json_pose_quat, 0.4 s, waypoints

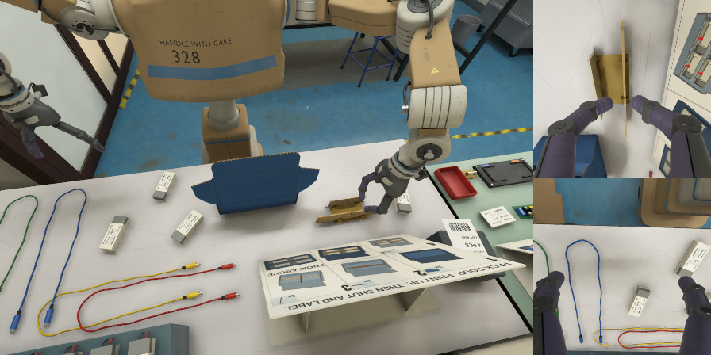R 274 -384 189, 0 0 -100, 0 100 0, 126, tips 0 -74 146, 0 74 147. L 482 363 91, 1 -17 -99, 100 1 1, 20, tips 0 19 146, 0 -18 146. Base. Camera 738 47 659, -55 9 -83, 15 99 1
{"right": {"position": [0.274, -0.384, 0.189], "rotation": [0.001, 0.001, -1.000, -0.001], "gripper": 0.126, "thumb": [0.000, -0.074, 0.146], "index": [0.000, 0.074, 0.147]}, "left": {"position": [0.482, 0.363, 0.091], "rotation": [0.063, 0.700, 0.709, -0.059], "gripper": 0.020, "thumb": [0.000, 0.019, 0.146], "index": [0.000, -0.018, 0.146]}, "base": [0.000, 0.000, 0.000]}

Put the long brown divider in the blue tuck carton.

{"left": {"position": [0.484, 0.355, 0.038], "index": [0.000, -0.018, 0.147]}}
